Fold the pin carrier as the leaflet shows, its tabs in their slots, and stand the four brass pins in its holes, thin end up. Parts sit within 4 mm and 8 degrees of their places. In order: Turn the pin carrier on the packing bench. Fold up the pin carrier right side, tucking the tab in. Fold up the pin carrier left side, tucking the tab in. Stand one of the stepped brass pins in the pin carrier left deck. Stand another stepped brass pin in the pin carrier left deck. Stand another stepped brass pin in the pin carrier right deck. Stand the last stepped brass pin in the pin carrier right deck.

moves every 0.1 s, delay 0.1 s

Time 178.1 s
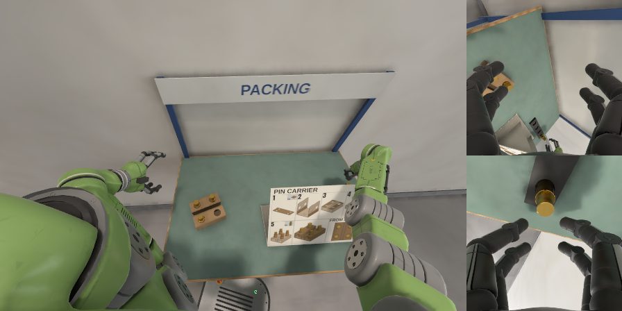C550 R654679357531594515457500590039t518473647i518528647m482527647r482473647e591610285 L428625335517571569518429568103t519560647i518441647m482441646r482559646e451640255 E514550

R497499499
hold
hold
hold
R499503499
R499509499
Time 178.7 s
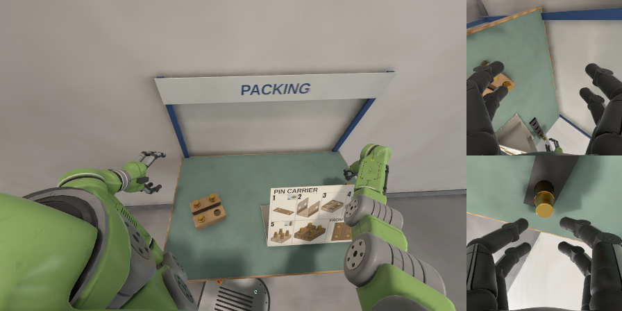C550 R654679357531594515457500590039t518473647i518528647m482527647r482473647e590610286 L428625335517571569518429568103t519560647i518441647m482441646r482559646e451640255 E514550

R499515500
R499519500t500503500i500496500m500497500r500503500e503496505
R500516499t500509500i500491500m500492500r500509500e503496504
R499511499t500512500i500487500m500488500r500512500e503493504
R499504499t500503499i500494499m500495499r500505499e502492503
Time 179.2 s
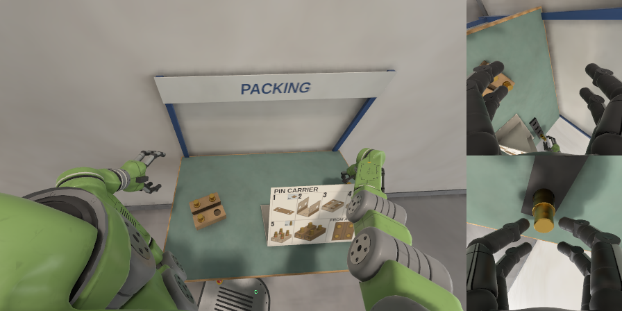C550 R654687358531594514457500590028t518478647i518523647m482523647r482477647e592606288 L428624335517571569518429568103t519560647i518441647m482441646r482559646e451639256 E514550

Rt500511496i500483494m500483494r500517494e500497501
Rt500520491i500472486m500473487r500527487
Rt500526487i500465480m500467481r500533481
Rm500477486r500523486
Rt500527487i500463480m500477487r500523487
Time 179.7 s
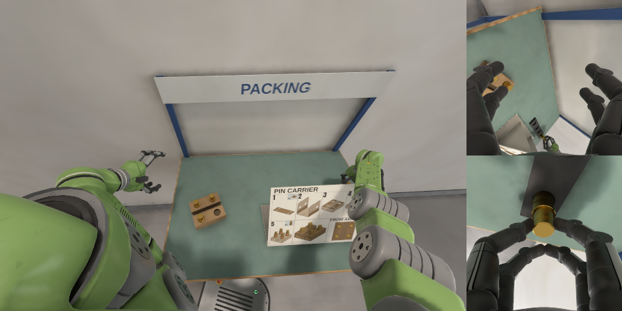C550 R654688358531594515457500590018t518483646i518517646m482505641r482495641e592606288 L428624334517571569518429568103t519560647i518441647m482441646r482559646e451639256 E514550

hold
hold
Rt500525487i500463479
Rt500524488i500464480m500479487r500521487
R498498498t500523489i500466481m500480488r500520488
Rt500522490i500467483m500481489r500519489
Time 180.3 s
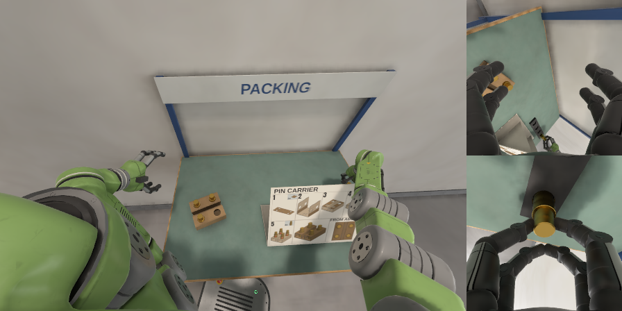C550 R654688358531594515457500590017t518484646i518517646m482505642r482495642e592606288 L428624334517571569518429568103t519560647i518441647m482441646r482559646e451639256 E514550

hold
Rm500482490r500518490
Rt501521490i500468484
R499497498t501521491i500469485m500483491r500517491
R499495498
R499491499
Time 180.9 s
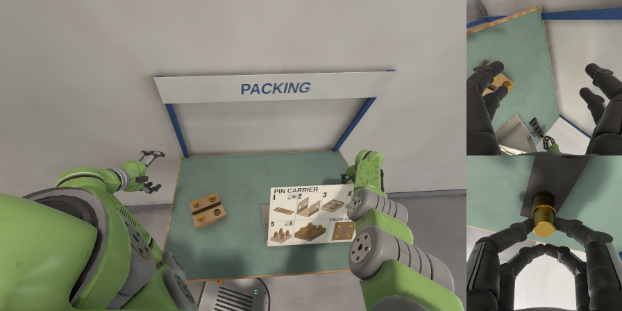C550 R654688357530594515457500590018t519484646i518517646m482505642r482495642e592607287 L428624334517571569518429568103t519560647i518441647m482441646r482559646e451639256 E514550

R499485499t499520491i500470485m500484491r500516491
R499480499i500471486m500485492r500515492
R498477498t500519492i500472487m500486493r500514493
R498475498t500518492i500473487m500487493r500513493
R495470500500499500500
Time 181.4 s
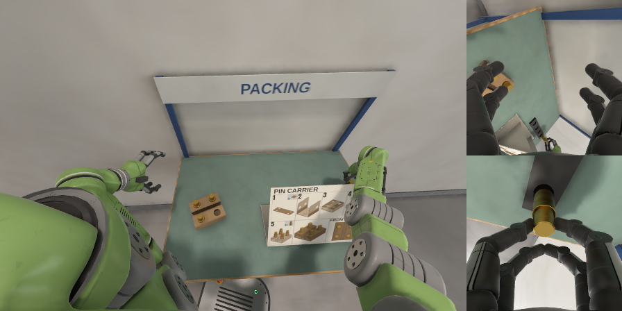C550 R653680357531594515457500590018t518483646i518517646m482505642r482495642e590611285 L428624334517571569518429568103t519560647i518441647m482441646r482559646e451639255 E514550

R491463502500498500500i500474488m500488494r500512494
R480466505499494501500
R468474509498490502500
R457484513497489502500
R450490516497489501500
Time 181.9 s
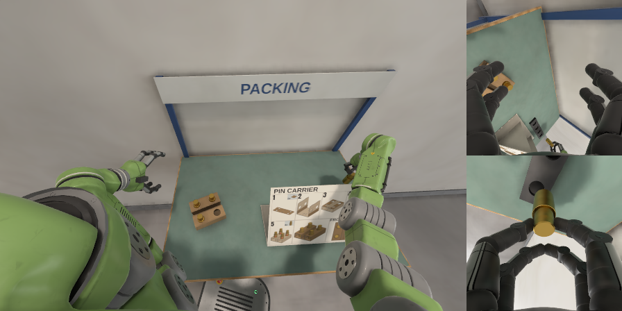C550 R643665361528595517447500585018t518483646i518517646m482505642r482495642e584613285 L428624334517571569518429568103t519560647i518441647m482441646r482559646e451639256 E514550

R448494517498489501500t500517493
R448494517499489502500
R448494516498488502500
R448493516498488502500
R448494516499489502500i500475489m500489494r500511494
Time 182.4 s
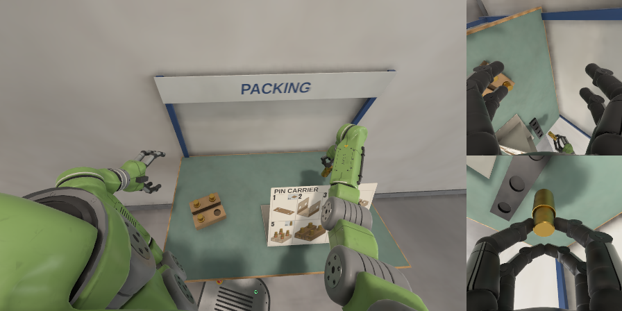C550 R615663370522596519430502571018t518483646i518517646m482505642r482495642e572615288 L428624334517571569518429568103t519560647i518441647m482441646r482559646e451639255 E514550

R448494516499489502500
R449494516499488501500t500517493i500476489
R449493516499488501500m500489495
R449493515500489502500
R449493516500489502500
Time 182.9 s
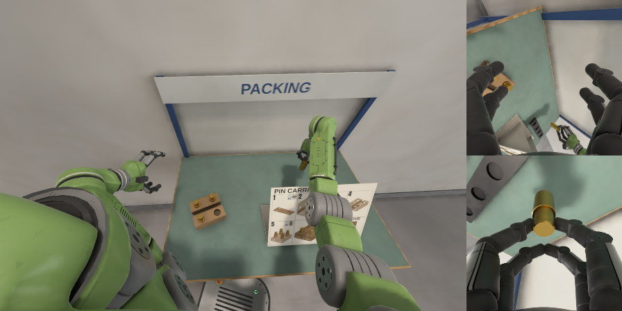C550 R587660380516596521416502555018t518483646i518517646m482506642r482495642e561613292 L428624334517571569518429568103t519560647i518441647m482441646r482559646e451639255 E514550

R449494516500489501500
R449494514500489501500
R451494507500488501500t500516493i500476490m500490495r500510495
R453495499500488501500
R455498486500489502500
